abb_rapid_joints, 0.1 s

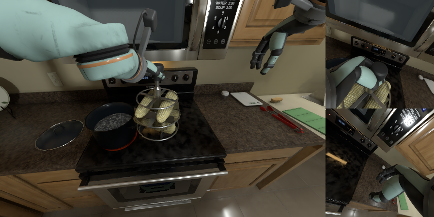R joints 152 90 -105 110 -118 115 -155, 392 -309 1365, 0 1 -100, 94 -34 0, 36, tips 13 15 105, 20 63 105, 5 64 105. L joints 153 54 -112 120 -120 51 -22, 444 -48 1331, 36 -79 -50, -86 -49 15, 0, tips 11 -36 101, 18 -42 103, 5 -40 103. Torso joints 306. Base. Camera 114 -22 1450, 80 -7 -59, -8 -100 -1
T_ROB_R: MoveAbsJ [152.5,89.7,-105.4,109.7,-117.6,115.0,-154.7], vmax, fine, tool0;
T_ROB_R: g_MoveTo 36.3;
T_ROB_R: Set_thumb [12.7,14.6,104.6];
T_ROB_R: Set_index [20.0,63.4,105.3];
T_ROB_R: Set_middle [5.3,63.7,105.3];
T_ROB_L: MoveAbsJ [152.6,53.7,-112.5,119.9,-120.4,50.8,-22.4], vmax, fine, tool0;
T_ROB_L: g_MoveTo 0.0;
T_ROB_L: Set_thumb [11.3,-36.3,100.6];
T_ROB_L: Set_index [18.0,-41.6,102.5];
T_ROB_L: Set_middle [5.2,-39.8,102.9];
Set_torso [305.8];
Set_base [0.0,0.0,0.0];

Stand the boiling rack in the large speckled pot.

T_ROB_R: MoveAbsJ [152.8,90.4,-105.5,110.1,-117.8,115.3,-155.1], vmax, fine, tool0;
T_ROB_R: g_MoveTo 36.5;
T_ROB_R: Set_thumb [12.8,14.6,104.6];
T_ROB_R: Set_middle [5.2,63.3,105.4];
T_ROB_L: MoveAbsJ [153.4,53.5,-112.5,119.6,-118.8,51.2,-24.0], vmax, fine, tool0;
T_ROB_L: Set_thumb [17.0,-64.3,83.5];
T_ROB_L: Set_index [15.9,-27.3,95.2];
T_ROB_L: Set_middle [2.7,-24.0,91.1];
Set_base [13.5,50.0,0.0];
